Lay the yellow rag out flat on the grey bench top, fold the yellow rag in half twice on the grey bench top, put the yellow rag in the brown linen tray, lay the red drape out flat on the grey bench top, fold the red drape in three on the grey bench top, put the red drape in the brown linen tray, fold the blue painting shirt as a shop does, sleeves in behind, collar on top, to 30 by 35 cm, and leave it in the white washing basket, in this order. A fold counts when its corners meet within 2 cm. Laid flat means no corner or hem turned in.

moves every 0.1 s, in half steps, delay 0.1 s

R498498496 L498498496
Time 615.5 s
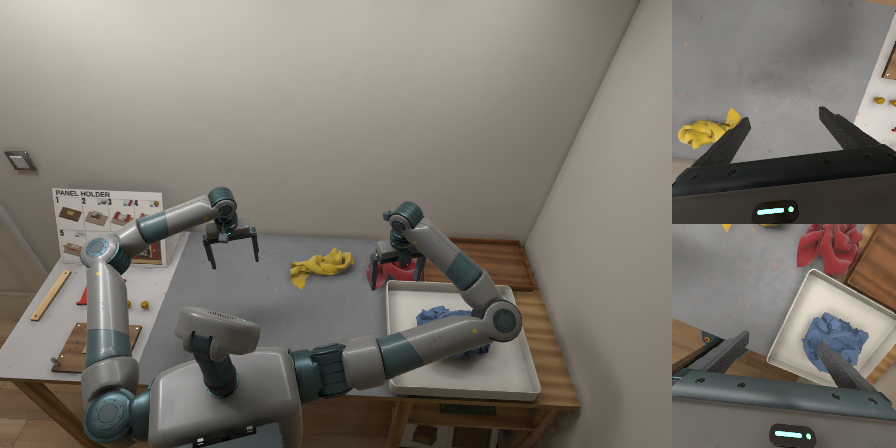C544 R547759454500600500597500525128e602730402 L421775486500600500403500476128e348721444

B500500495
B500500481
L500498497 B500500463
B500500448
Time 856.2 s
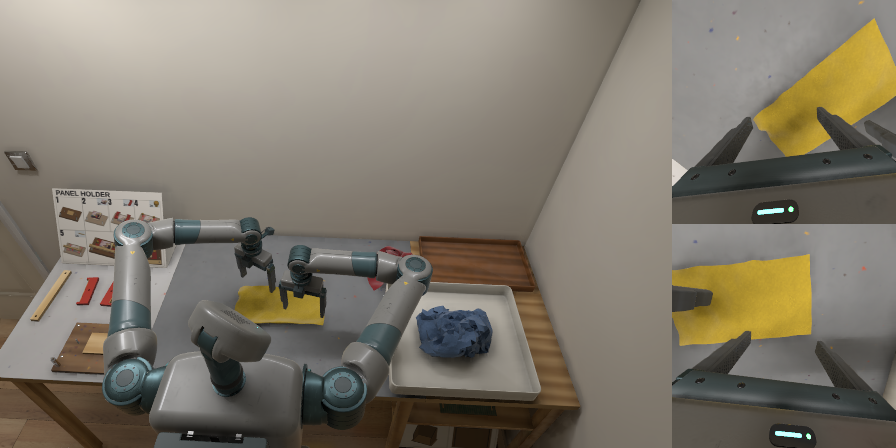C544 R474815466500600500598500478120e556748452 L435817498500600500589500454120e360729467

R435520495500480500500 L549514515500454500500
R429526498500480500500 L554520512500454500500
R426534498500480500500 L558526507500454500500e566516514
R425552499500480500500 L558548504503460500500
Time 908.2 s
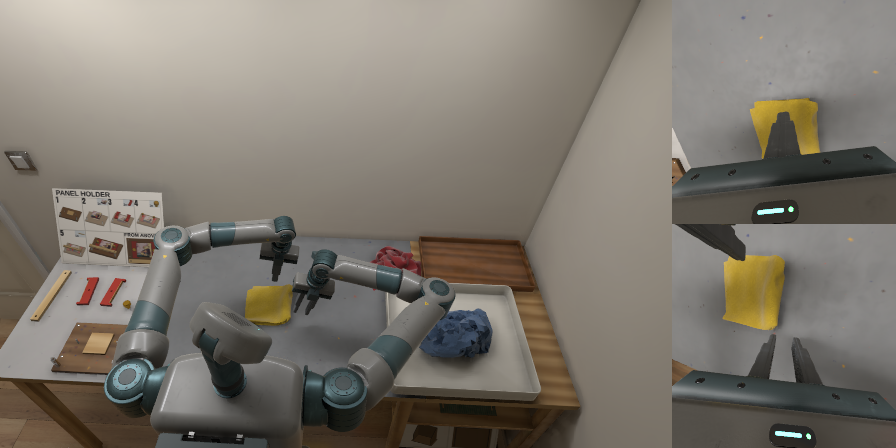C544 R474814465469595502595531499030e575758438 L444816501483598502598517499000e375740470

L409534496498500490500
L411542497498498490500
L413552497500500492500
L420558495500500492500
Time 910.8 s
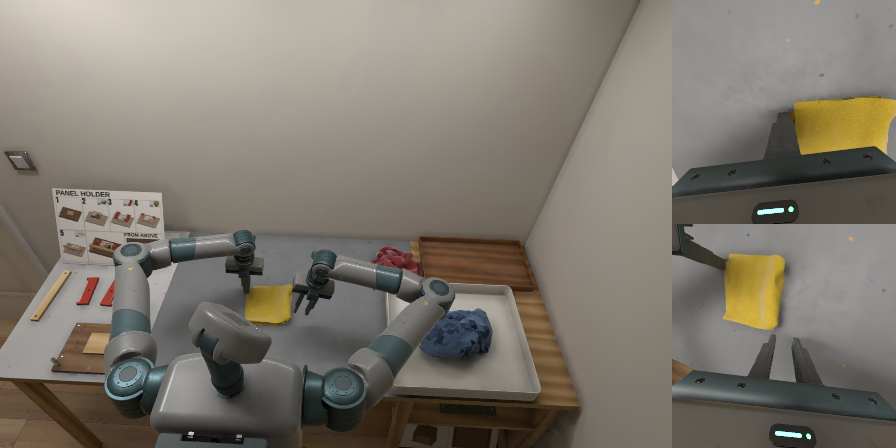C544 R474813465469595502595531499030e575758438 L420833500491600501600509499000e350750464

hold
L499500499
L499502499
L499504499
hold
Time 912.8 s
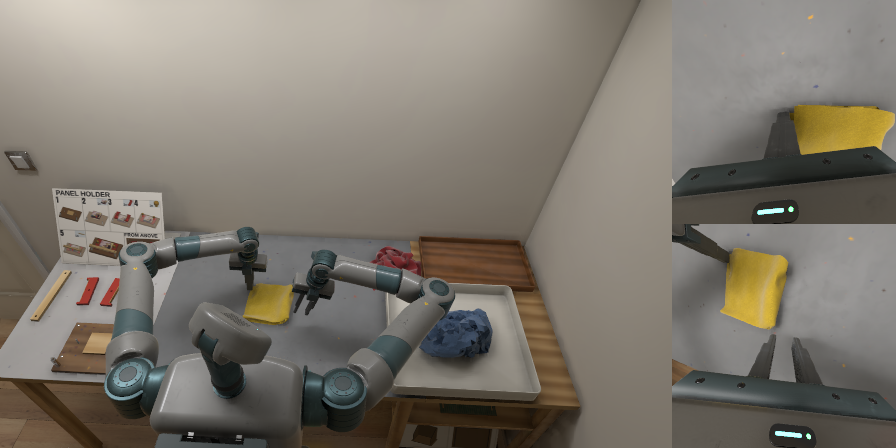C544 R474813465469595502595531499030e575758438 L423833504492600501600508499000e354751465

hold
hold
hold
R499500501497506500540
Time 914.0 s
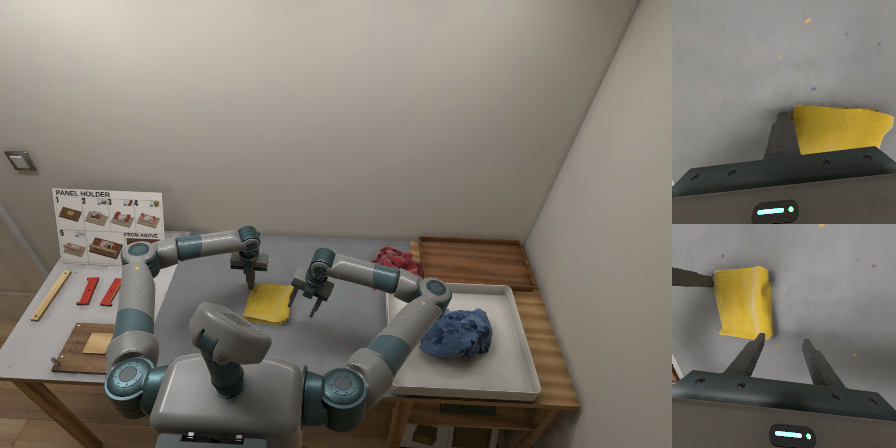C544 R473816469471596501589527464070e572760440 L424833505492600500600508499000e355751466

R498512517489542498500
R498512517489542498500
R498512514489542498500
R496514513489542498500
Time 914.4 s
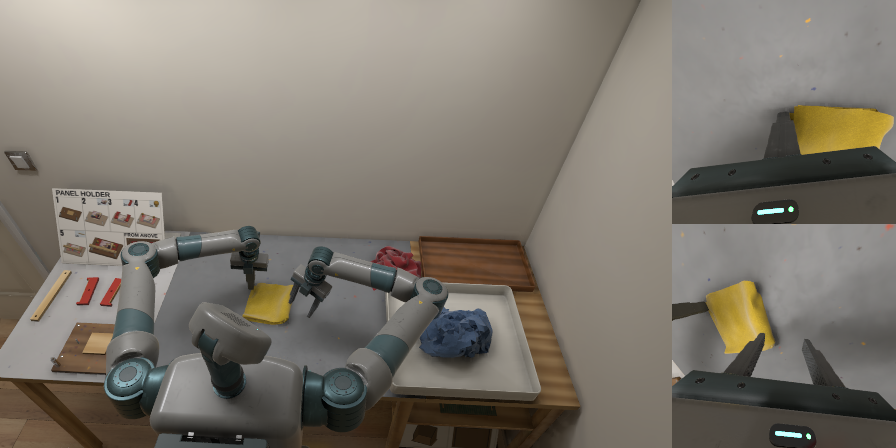C544 R473818472473596501578523442070e570761441 L424833505492600500600508499000e355751466

R496514513489542498500
R495516514489542498500
R497514516489542498500
R495514517489544498500
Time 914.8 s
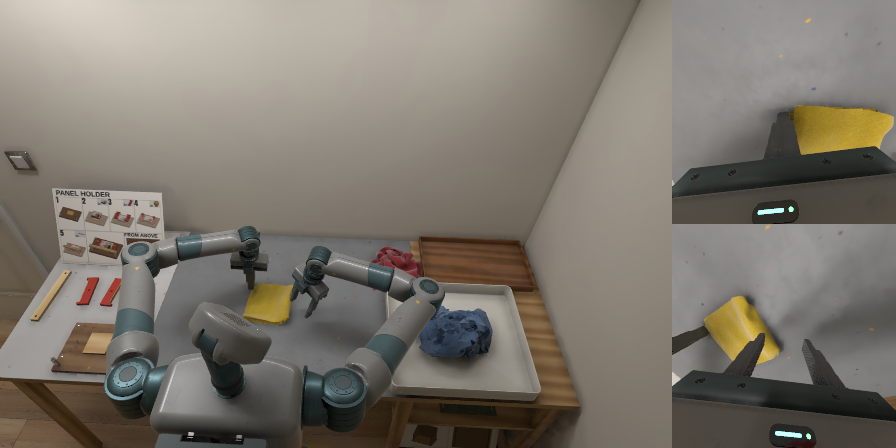C544 R473821474474597501564518426070e569762442 L424833505492600500600508499000e355751466

R494514516489544498500e485504511
R494514516490542496500
R492516517491542498500
R492516517491542498500
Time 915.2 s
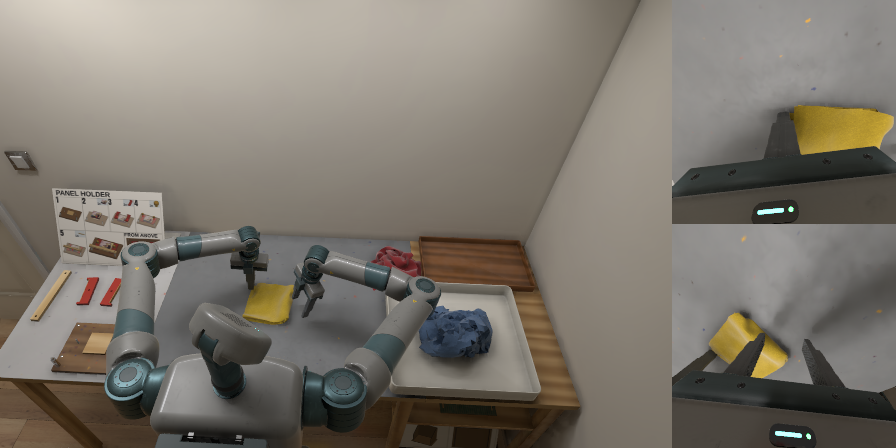C544 R472824477476597501542511410070e566763444 L424833505492600500600508499000e355752466

R494516519491542498500
R492516517490542496500
R492518515490542496500
R491518516490544496500
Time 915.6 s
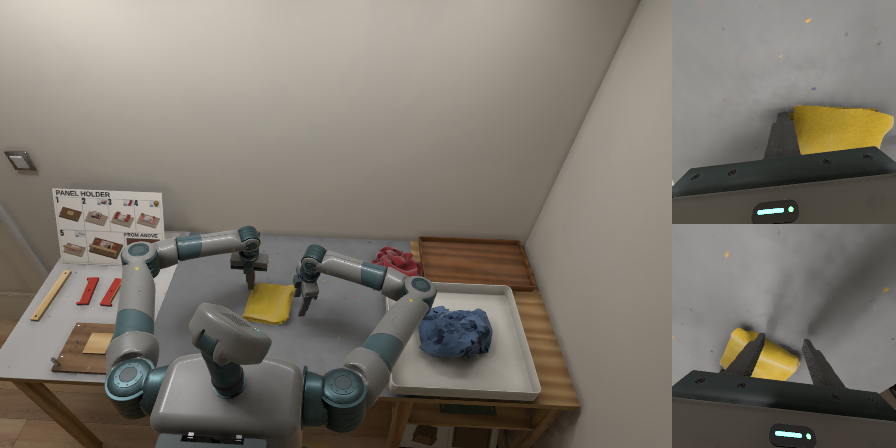C544 R471827480478597501520505402070e563765446 L424833505492600500600508499000e355752466

R491520516491544498500
R492520517491544498500
R494520516493542496500
R496516513493534496500
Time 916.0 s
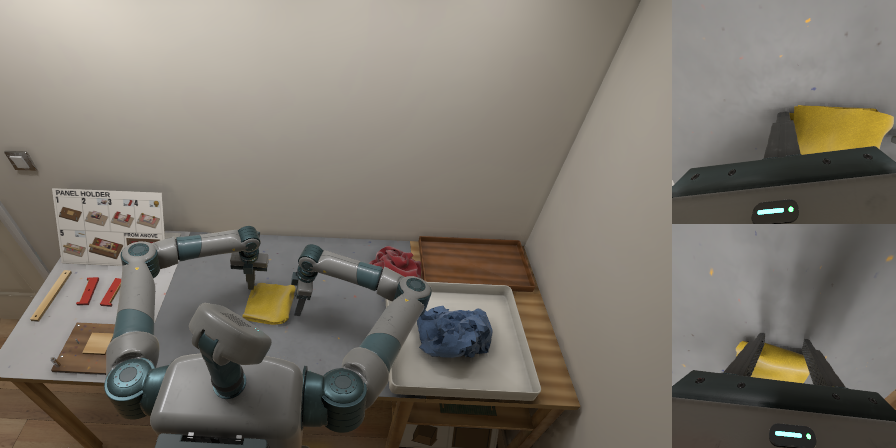C544 R469830483479598501495500400070e560767447 L424833505492600500600508499000e355752466

R498510509494524497500
R499506504499514499500
hold
hold
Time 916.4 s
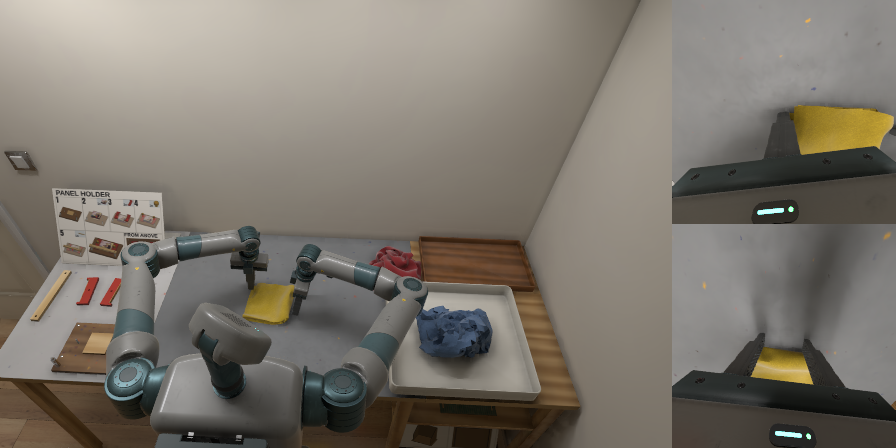C544 R469832484481598501484498401070e559768447 L424833505492600500600508499000e355752466

R499498499
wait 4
R501498499
hold
hold
R497498500
R494500500500498500500
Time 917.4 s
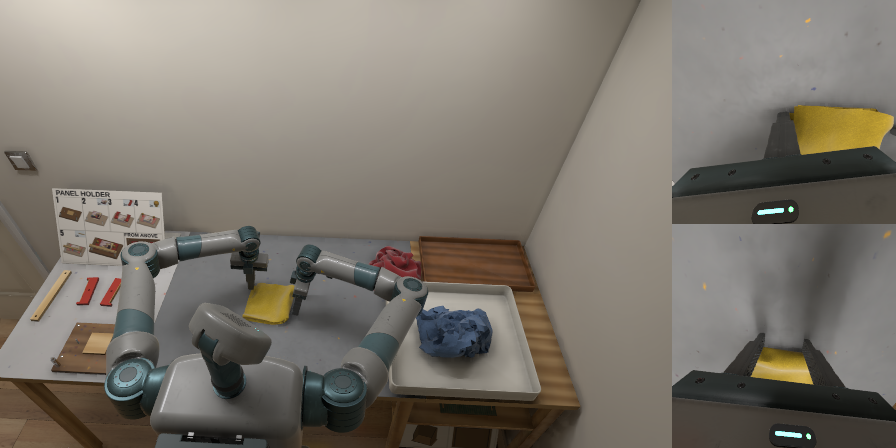C544 R469832484481598501484498401070e559768447 L424833505492600500600508499000e355752466

R490502502500496500500
R489504501
R490504499500496500500
R493502499
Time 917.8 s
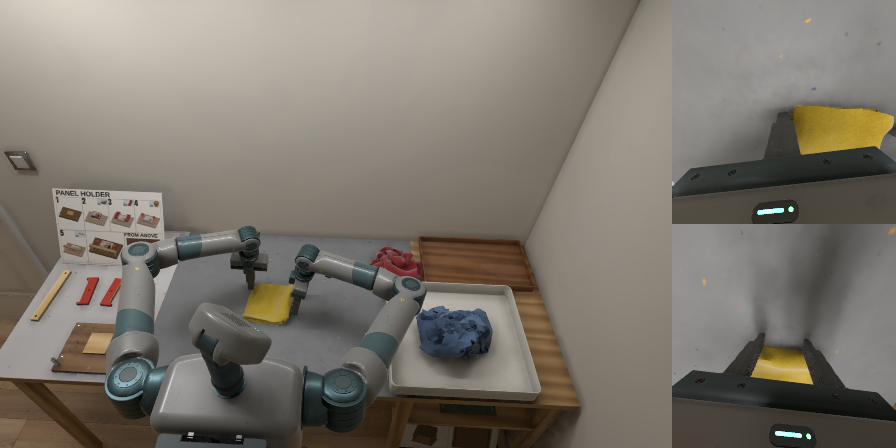C544 R468832485481598501486498401070e557769448 L424833505492600500600508499000e355752466

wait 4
L499502499
L501502499
L504502501
L507504501
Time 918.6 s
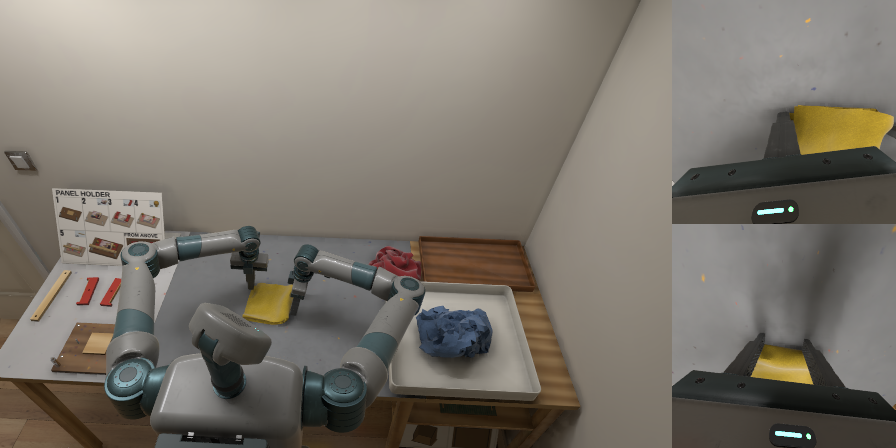C544 R467832485481598501486498401070e557769448 L424833505492600500600508499000e355752466

L509504502
L510502501
L510502501
L510504501
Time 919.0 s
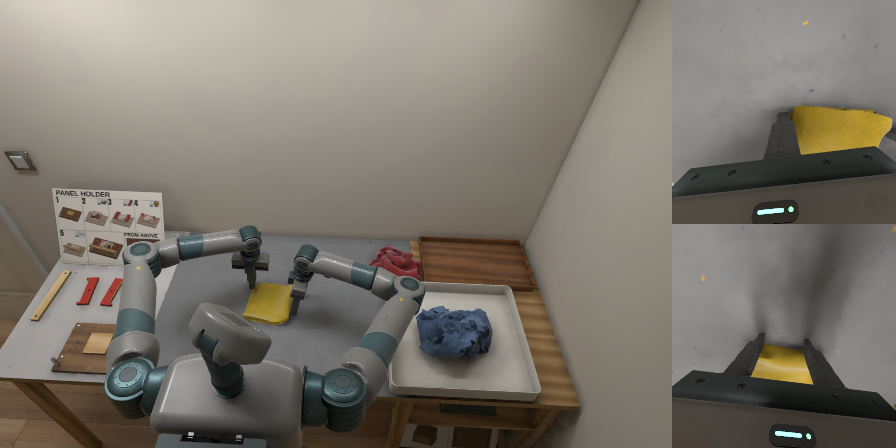C544 R467832485481598501486498401070e557769448 L425833506492600500600508499000e356752466

L510504501
L508504500
L507504501
hold
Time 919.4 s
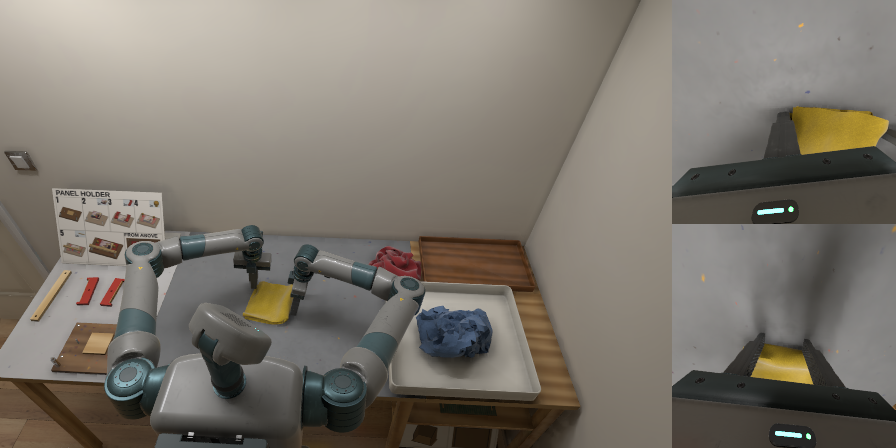C544 R467832485481598501486498401070e557769448 L427833506491600500600509499000e358752466

L503502500
hold
hold
R501486496501494499466
R502468491503488500500
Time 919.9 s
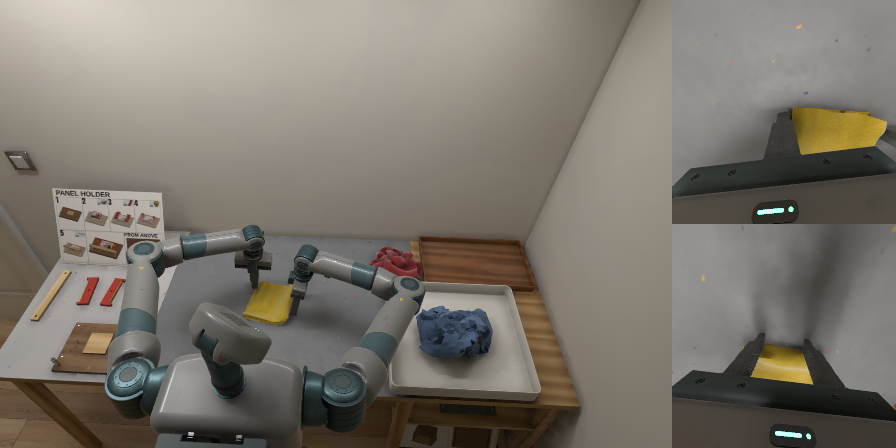C544 R467832485481598501486498401070e557769448 L427833506491600500600509499000e359752467

R505444486506478500500
R505430480508468500500
R502438474508460500500
R494460471508456497500
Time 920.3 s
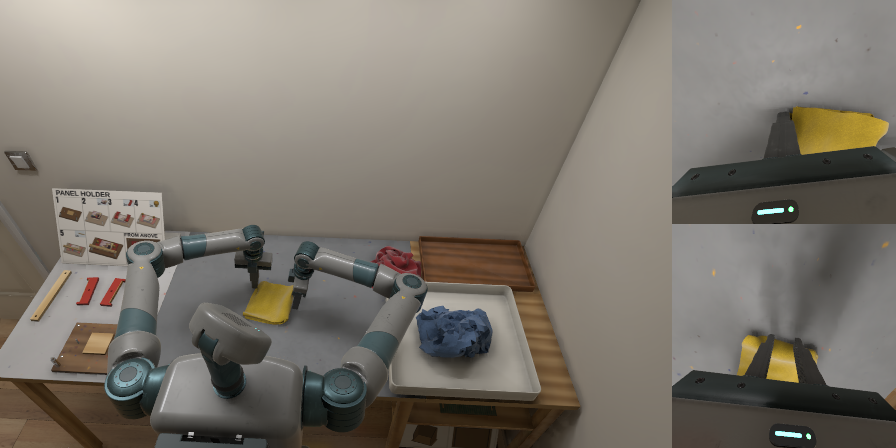C544 R468825483481598501496501400036e558765449 L427833506492600500600508499000e359752467

R483478468510456495500
R473488467511456494500
R460492467511456494500
R455494467512456492500
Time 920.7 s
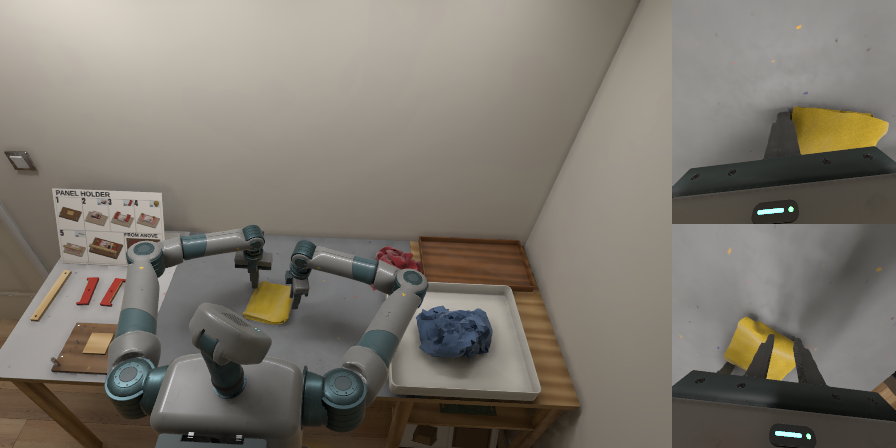C544 R465820478483598503524507403036e556761450 L427833506491600500600509499000e359752467

R449494467512454492500
R445494466511454491500
R442494469511456491500
R443494473509456490500
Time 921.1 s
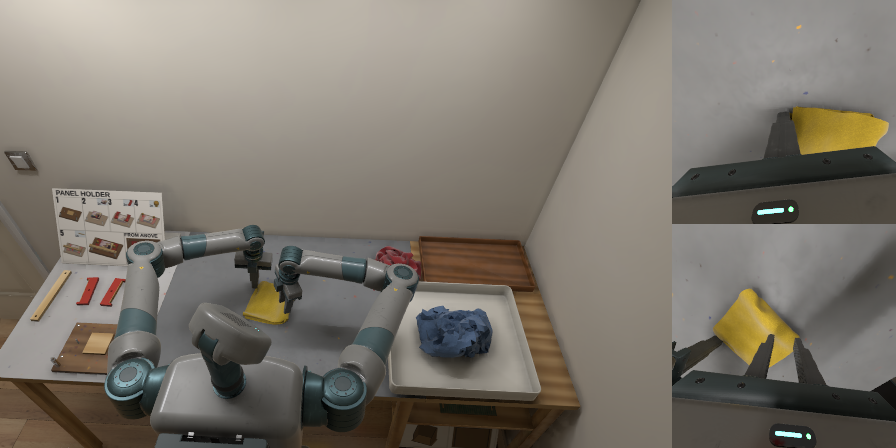C544 R458819473486599505545511412036e550760454 L427833506492600500600508499000e359752467

R444494479509456490500
R445496480507456490500
R447500484505454488500e433482523
R451504485504454490500
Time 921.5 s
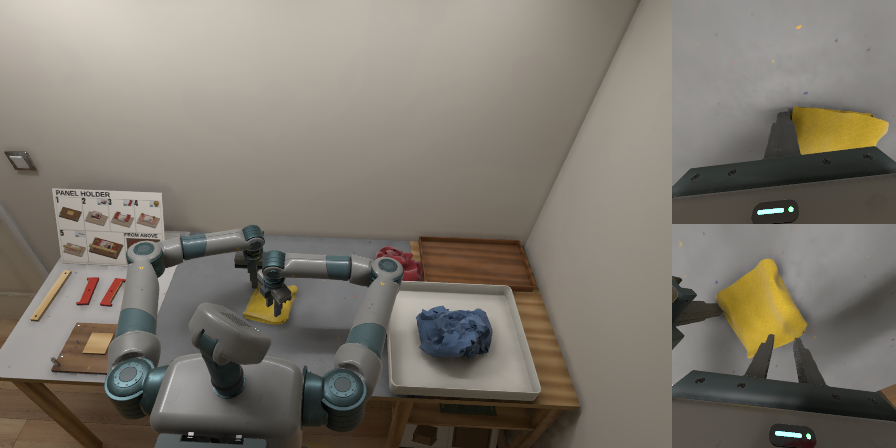C544 R449819470490599507566512426036e539758458 L427833506492600500600508499000e359752467

R454508488501454490500
R457514488500456492500
R458518489498456490500
R458522489497454492500
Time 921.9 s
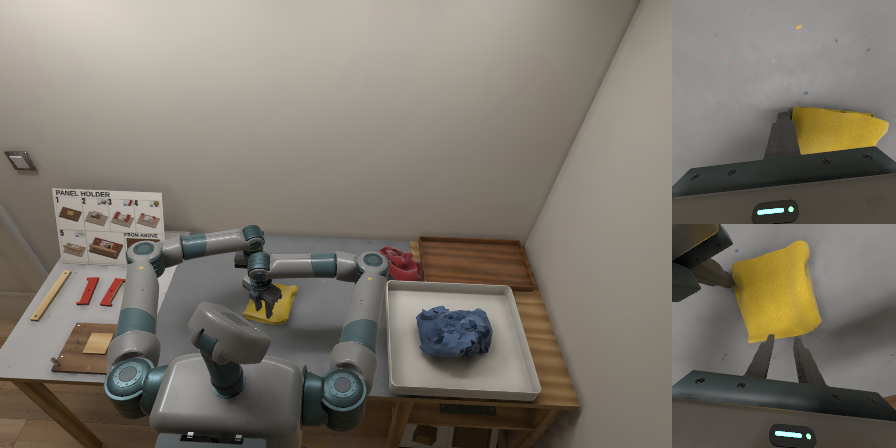C544 R440821468495600506585508448036e527756462 L427833506492600501600508499000e359752467

R458528489495454490500
R459530492494456492500
R466526493494464495500
R474520496496474496500
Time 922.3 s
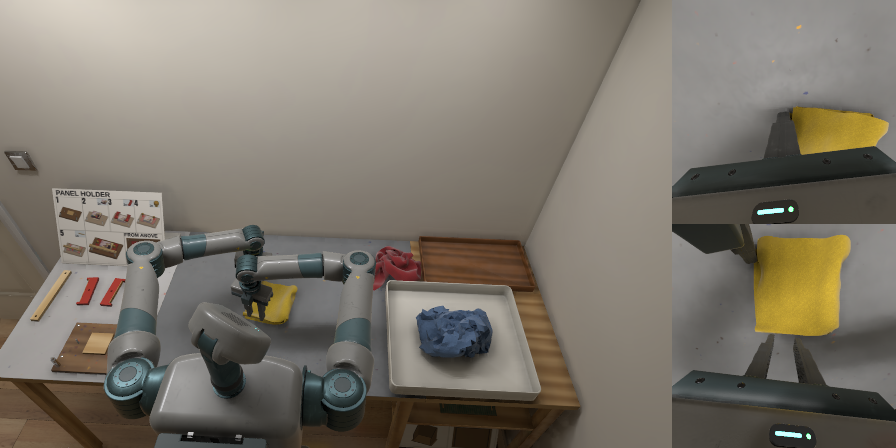C544 R434825467499600503595502469036e519756463 L427833506492600501600508499000e359752467

R484512497
hold
R499500499500498500500
hold
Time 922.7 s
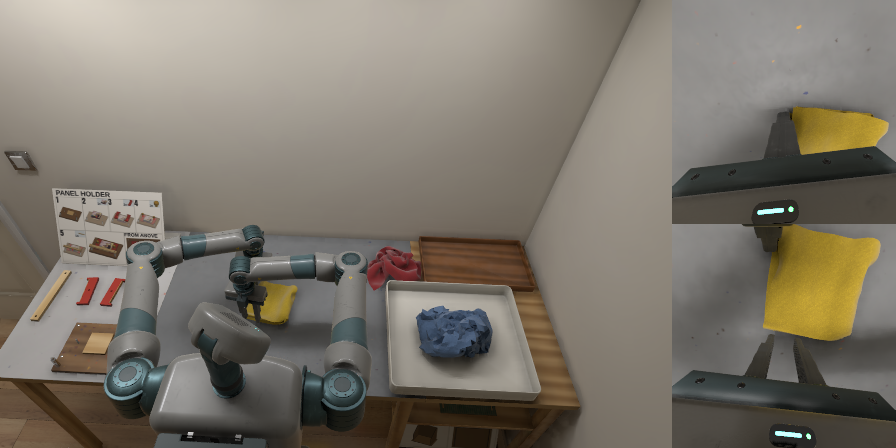C544 R430827466500600500598500480036e515758463 L427833506492600500600508499000e359752467

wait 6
R506502500500502500500
R507506501500506500500
R507514501500508500500
R506518503499510501500
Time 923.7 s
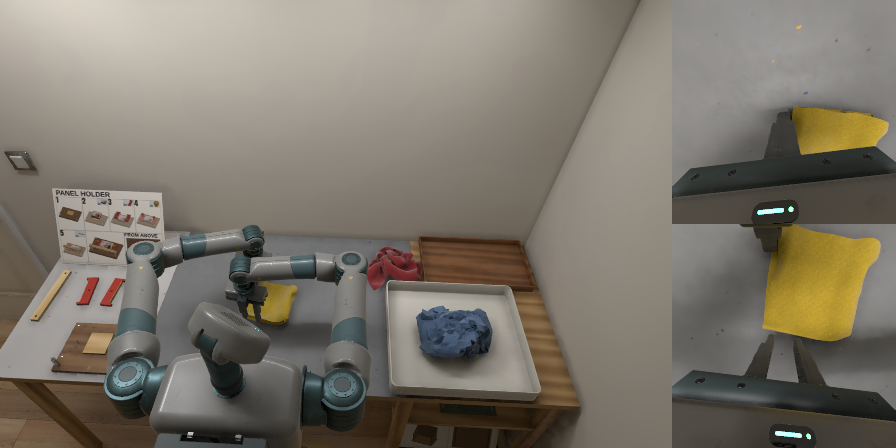C544 R431828466500600500598500479036e515758463 L427833506492600501600508499000e359752467

R506522503499508501500
R503524503
R501520499
R500514500
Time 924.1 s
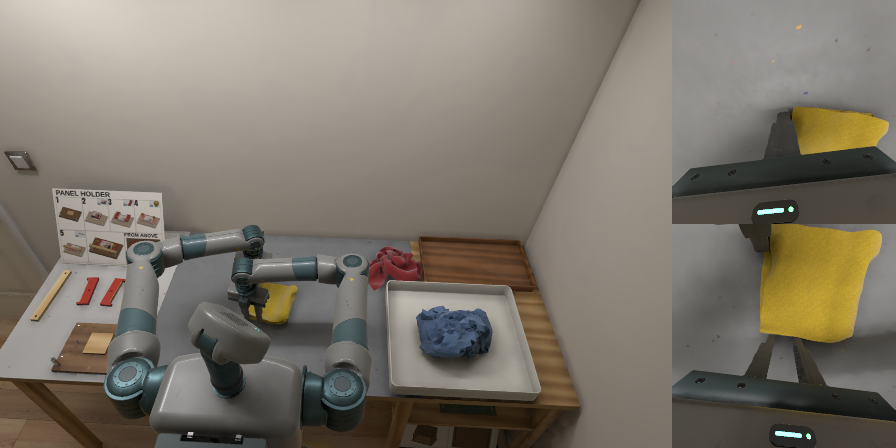C544 R432831467500600500597500474036e516760463 L427833506492600501600508499000e359752467

hold
R501502499
hold
hold
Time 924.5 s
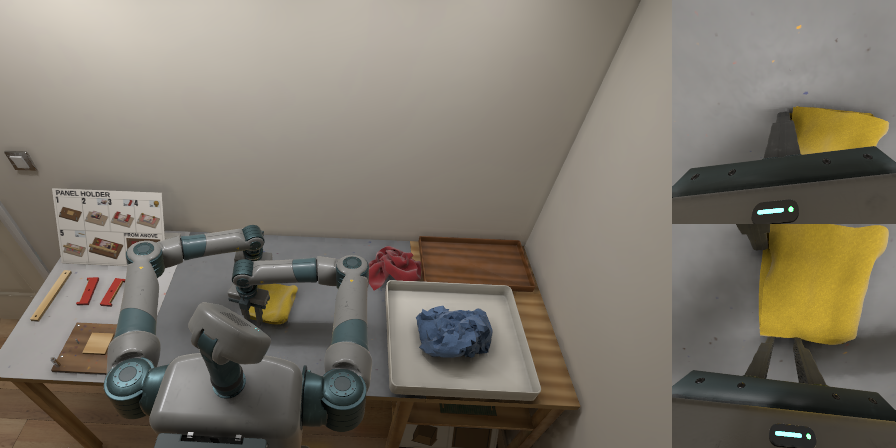C544 R431833467500600500597500474036e516761462 L427833506492600501600508499000e359752467

hold
hold
R500500500
R500502500
R501506499
R501508499
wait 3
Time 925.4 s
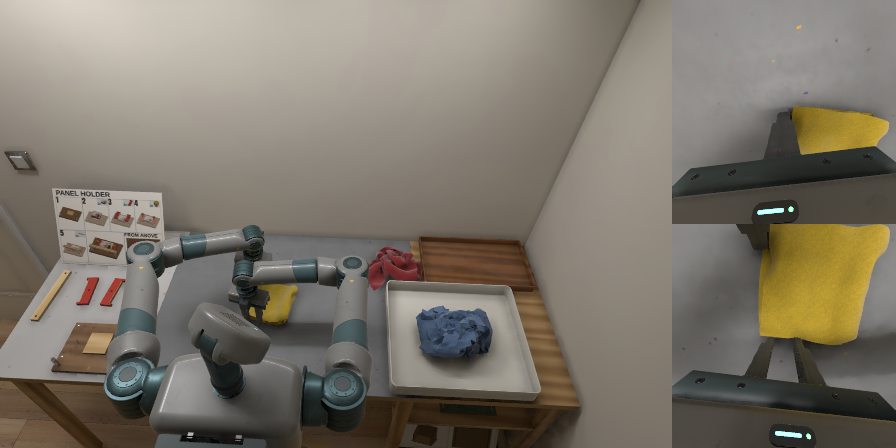C544 R431834467499600500597501474036e516762462 L427833506492600501600508499000e359752467

L501504499
L504504498
L507504501
R501506499 L510504501
L511504502
L513504501
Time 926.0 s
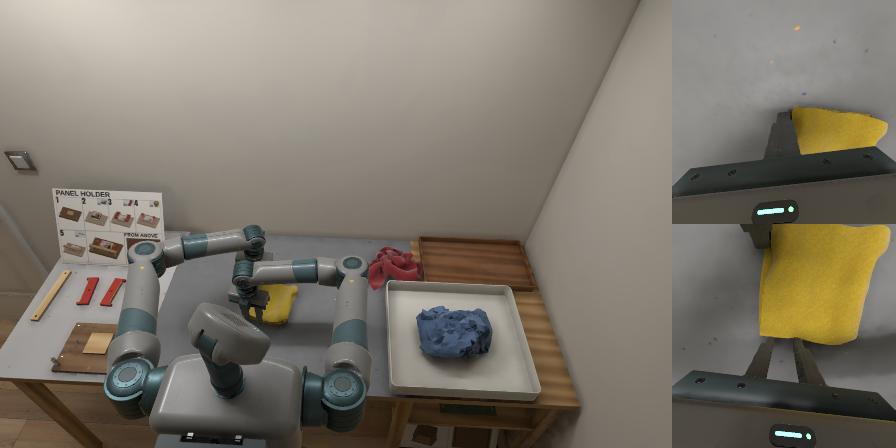C544 R431834467500600500597500474036e516762462 L428833507492600501600508499000e360752467

R501504499 L513504501
L511504502
L510504501
hold
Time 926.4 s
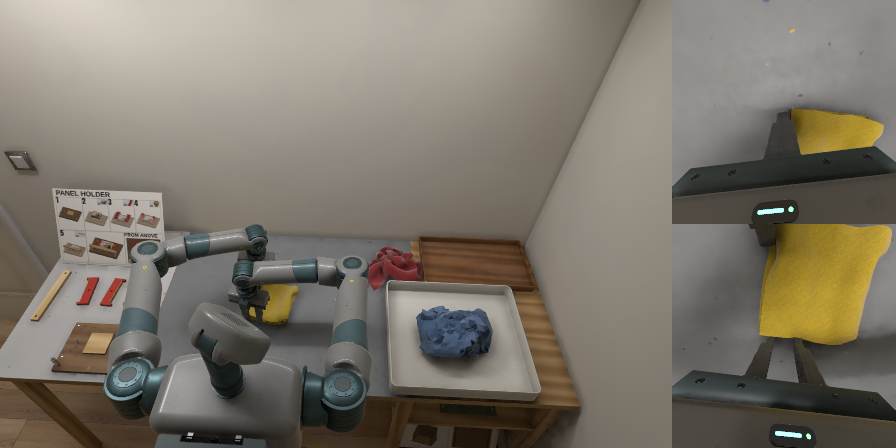C544 R431834467500600500597500474036e516762462 L430833507492600500600508499000e361752467

hold
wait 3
L501496499
L501492499500500497500
L497484497500500494500
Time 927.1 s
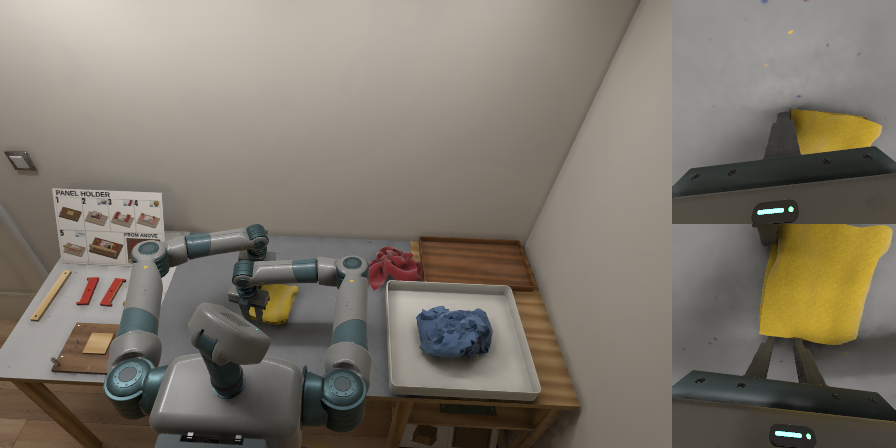C544 R431834467499600500597500474036e516762462 L430833507492600500600508499000e362752467

L491478498500502492500
L482480499501508490500
L474486498500516492500
R501506499 L466494499500522492500
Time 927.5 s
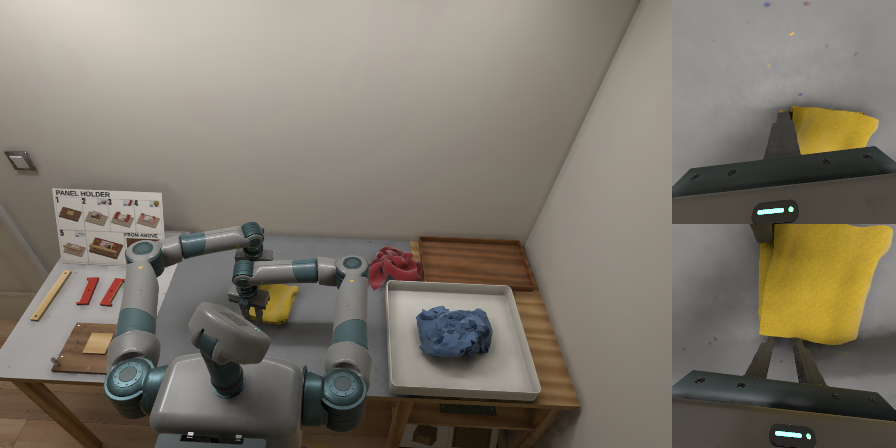C544 R431834467499600500597500474036e516762462 L429831507496600501600504496000e358751467

L466498499498524493500
L470500500498520496500
L480500498500516497500
hold
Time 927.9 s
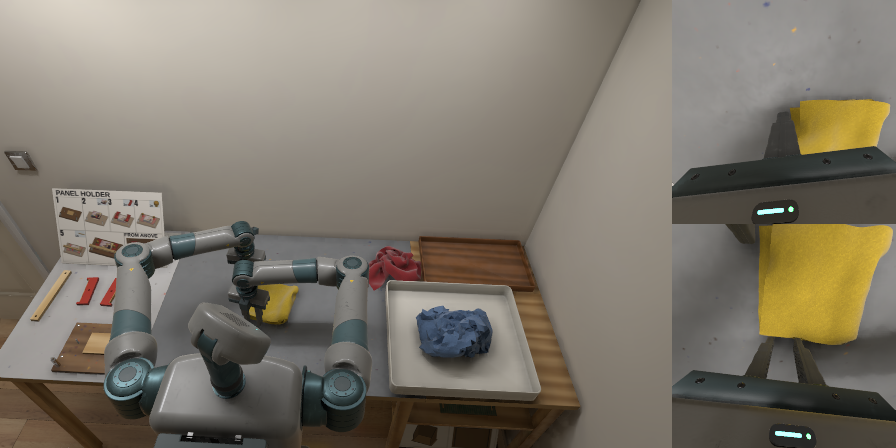C544 R431834467500600500597500474036e516762462 L423830507500600500599500484000e352751464

L496500499
hold
hold
hold
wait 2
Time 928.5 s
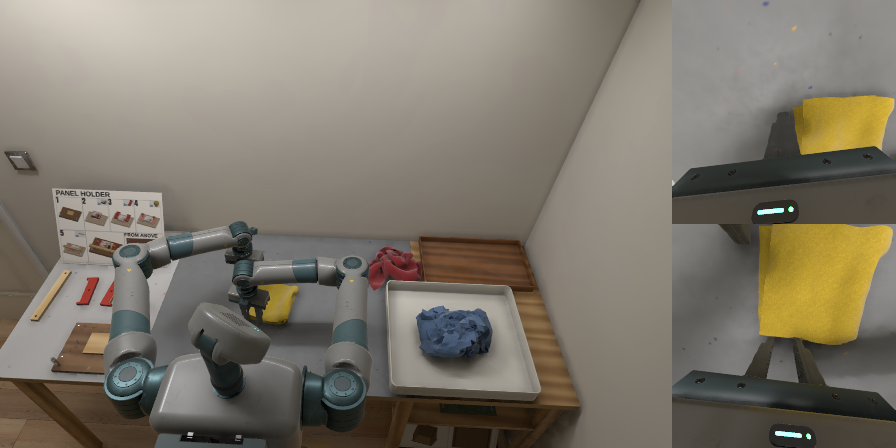C544 R431834467499600500597500474036e516762462 L422831507500600500598500481000e350751464

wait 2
R501492496500500500508 L491488498499500499540
R501478496 L477476498498500496540
R503458494501500499500 L456458501500500492540
R504442496 L436444502499500486514
